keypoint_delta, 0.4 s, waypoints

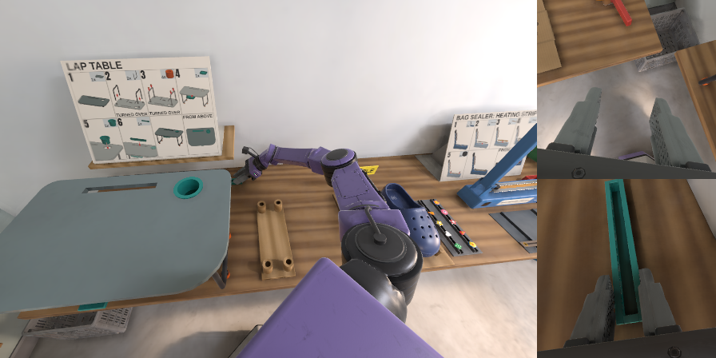R -145 648 609, -79 61 -8, -10 0 99, 27. L -542 278 -201, -52 82 22, 36 -1 93, 50. Base. Head -44 47. Camera 679, 0 73 68, 100 0 0

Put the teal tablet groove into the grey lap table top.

R562390407498501518501501484 B500500500 E500500
